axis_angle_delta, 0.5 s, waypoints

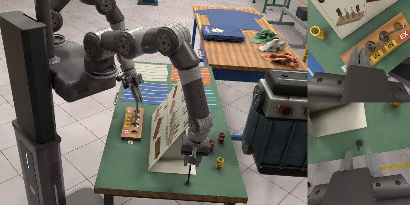R 171 -585 943, 19 18 -97, 70 -71 0, 32. L 347 -92 916, 0 -55 -84, -100 1 0, 6. Base. Camera -600 -1136 1732, 61 61 -51, 73 -68 6

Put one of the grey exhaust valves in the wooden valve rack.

right position: 0.0 0.0 0.0
left position: 0.0 0.1 -0.7; rotation: -0.16 -0.90 0.40 0.2; gripper: 0.3
base: 0.0 0.0 0.0
